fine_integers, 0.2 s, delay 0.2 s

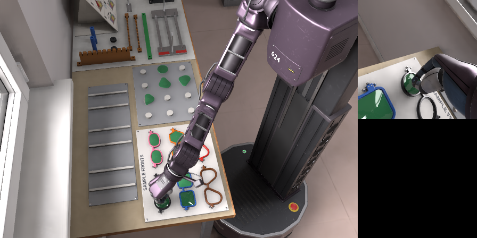R 546 20 19, 1 1 -100, 100 1 1, 0, tips 11 37 102, 15 41 103, 5 38 53, -9 36 47, -18 35 43. Base. Camera 761 428 1119, -32 -48 -82, -83 55 1
54597,2048,1934,-22133,-22290,-173,0,1136,3748,10188,1498,4107,10297,547,3774,5315,-863,3633,4718,-1844,3503,4320,0,0,0

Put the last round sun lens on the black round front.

54505,1919,2884,-22143,-22295,-139,379,1264,2715,10422,1290,4985,10504,548,3636,6197,-863,3333,5535,-1786,3333,4884,3,-6,-2
